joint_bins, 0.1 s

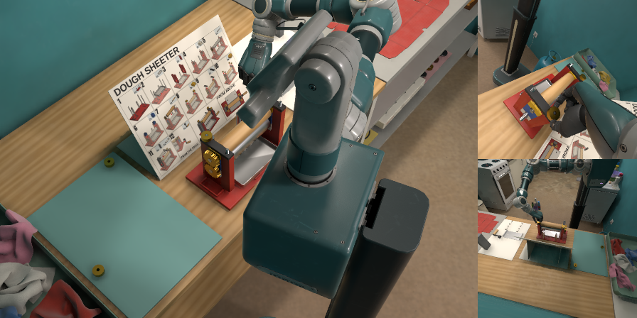R joints 36 92 -62 79 132 -80 -119, 328 -497 194, 0 0 -100, -7 100 0, 13, tips 10 27 125, 18 65 124, 6 45 70, -10 42 62, -22 41 56. Torso joints 843. Base. Camera -39 460 1220, 25 -55 -80, -91 -41 0

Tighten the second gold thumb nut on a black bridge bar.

128 128 128 128 128 128 128 0 128 123 129 127 132 129 128 128 128 128 128 128 128 128 128 128 128 128 128
